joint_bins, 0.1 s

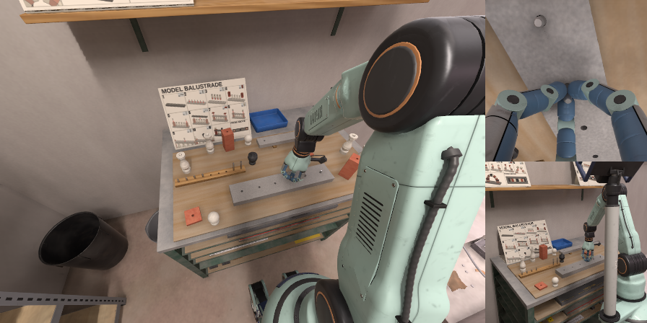R joints 15 18 118 3 37 -149, 393 -106 63, 0 0 -100, -67 74 0, 3, tips 0 -8 146, 9 6 147, -9 5 146. Torso joints 280. Base. Head -14 50. Camera 47 191 646, 62 -16 -77, -24 -97 0

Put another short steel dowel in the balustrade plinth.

128 129 128 128 127 128 0 128 128 128 128 128 128 128 128 128 128 128 128 128 128 128
